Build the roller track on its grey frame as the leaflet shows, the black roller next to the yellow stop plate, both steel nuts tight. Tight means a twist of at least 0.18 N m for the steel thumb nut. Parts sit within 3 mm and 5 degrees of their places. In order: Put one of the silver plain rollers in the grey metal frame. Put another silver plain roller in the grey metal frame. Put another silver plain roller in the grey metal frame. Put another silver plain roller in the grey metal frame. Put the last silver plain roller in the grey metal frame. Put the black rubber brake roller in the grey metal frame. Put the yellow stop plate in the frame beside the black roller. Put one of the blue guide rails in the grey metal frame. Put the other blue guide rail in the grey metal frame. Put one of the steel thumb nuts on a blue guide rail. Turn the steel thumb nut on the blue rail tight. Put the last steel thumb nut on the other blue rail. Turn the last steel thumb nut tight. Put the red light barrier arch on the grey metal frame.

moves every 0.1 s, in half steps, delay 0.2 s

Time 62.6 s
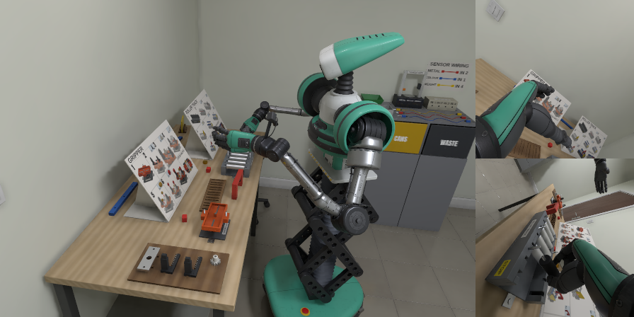C527 R512687659442581493485480403011t512527624i516561625m506545562r490543556l478542551e621649668 L497614525476510597597502523096t515512623i521394624m504394625r487393622l472396602e595666465

R501518498497504482500
R501516498498502487500
R498514499
R498514499
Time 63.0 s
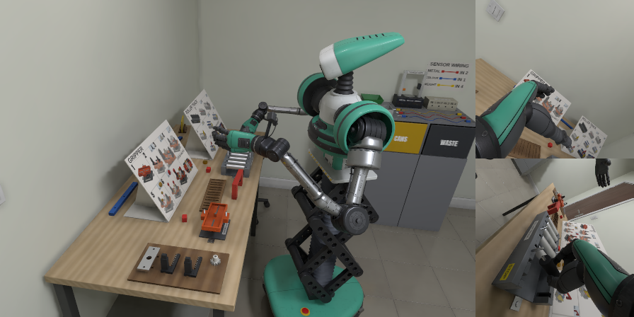C527 R513691659452588493480481404011t512527624i516561625m506545562r490543556l478542551e619647671 L497614525476510597597502523096t515512623i521394624m504394625r487393622l472396602e595666465

R496514500
R495512501499500502500
R495512501500500504500
R498514499501500510500e508508491
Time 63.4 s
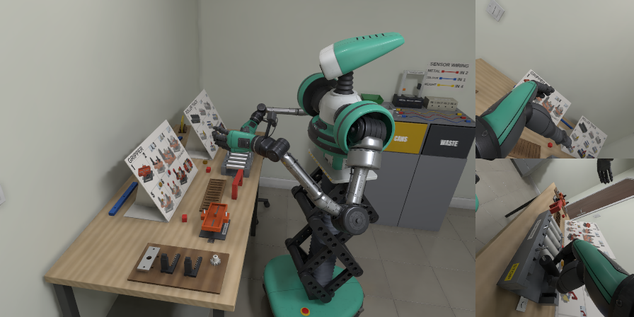C527 R513694658453588492480481404011t512527624i516561625m506545562r490543556l478542551e617648671 L497614525476510597597502523096t515512623i521394624m504394625r487393622l472396602e595666465

R504516498504500516500e519510483
R505518499505500519500
R505520499503500518500
R503514499502500513500
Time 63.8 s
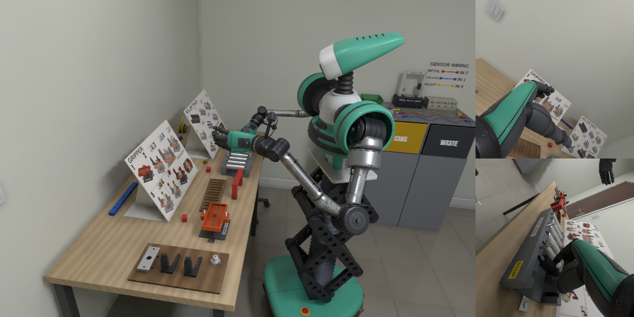C527 R512697658446584493481481404011t512527624i516561625m506545562r490543556l478542551e620650668 L497614525476510597597502523096t515512623i521394624m504394625r487393622l472396602e595666465

R501506498
hold
hold
Rt501512497i502488496
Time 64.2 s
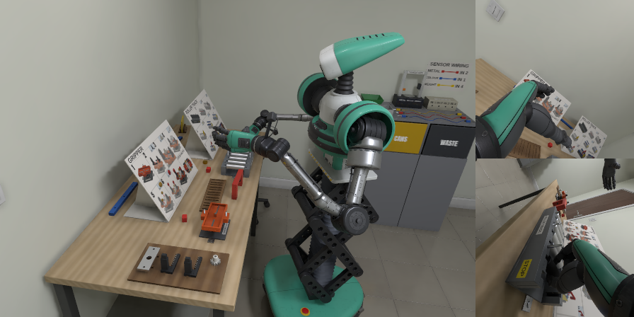C527 R513699658440580494483480403011t512527624i516561625m506545562r490543556l478542551e622652665 L497614524476510597597502523096t515512623i521394624m504394625r487393622l472396602e595666465

Rt500504499i500496499
Rt500499500i500501500
R500502500t500499500i500501500
Rt500498500i500502500
Ri500502500
Rt501498500i500502500
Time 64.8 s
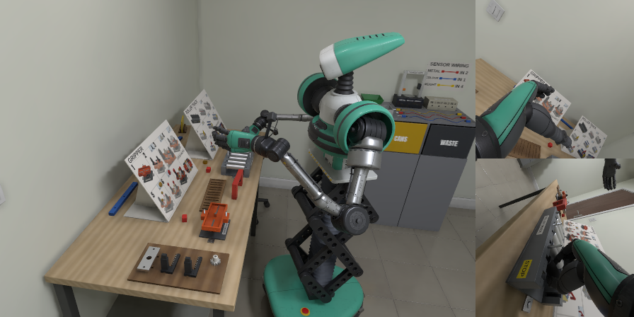C527 R513699658441580494483480403014t511525624i516563625m506545562r490543556l478542551e622652665 L497614524476510597597502523096t515512623i521394624m504394625r487393622l472396602e595666465

Ri500502500
R500496500t501500500
R500484500
R501468503t503502501i500504501m500499512r500497511l501497509
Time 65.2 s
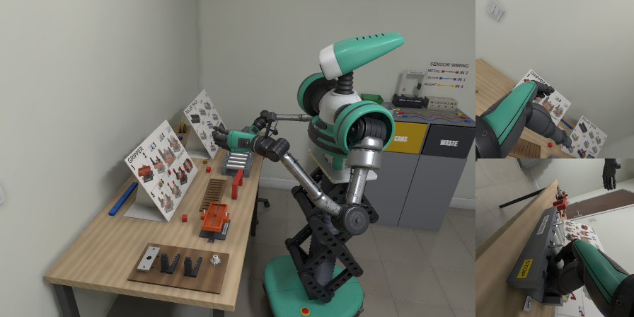C527 R513699658441580494483480403016t512523624i516564625m506545562r490543556l478542551e622652665 L497614525476510597597502523096t515512623i521394624m504394625r487393622l472396602e595666465

R499442497t503504500i500498500m500499511r500497510
R498424487t502502500i499501500m500500509
R498412473m500500502l500500502
R495410465m500500501r500500501e505476515
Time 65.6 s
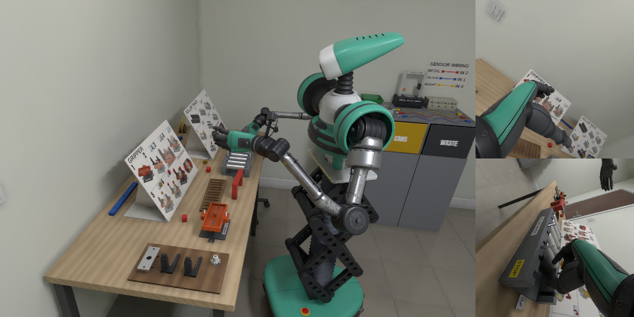C527 R512691658440580494483480403014t515526624i516566625m506543572r490540565l479539559e623649666 L497614525476510597597502523096t515512623i521394624m504394625r487393622l472396602e595666465

R495422465e502478515
R498442473
R499470486
hold
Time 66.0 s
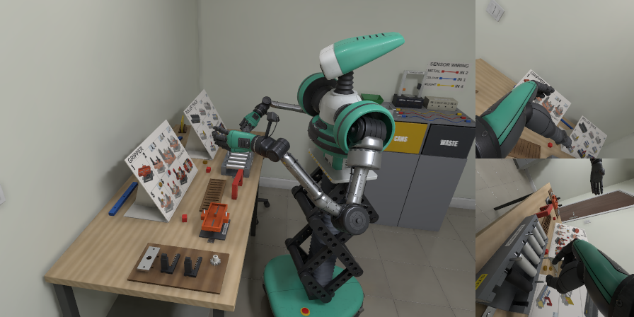C527 R512675651441580495483481403014t515526624i515567625m507543574r490540566l479539559e624645669 L497614524476510597597502523096t515512623i521394624m504394625r487393622l472396602e595666465

hold
hold
B499499501
B498497504
